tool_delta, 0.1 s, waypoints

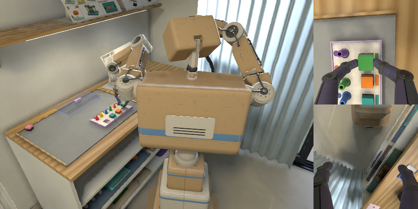R 245 520 1184, 0 100 0, -99 0 14, 126, tips 0 -74 146, 0 74 147. L -235 752 1211, 7 96 27, 85 9 -53, 24, tips 0 21 145, 0 -20 146. Base. Camera 1600, -1 54 84, 100 2 0

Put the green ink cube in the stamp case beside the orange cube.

R500501500500500500500 L494502516503503501485t500484494i500523491 B500500500
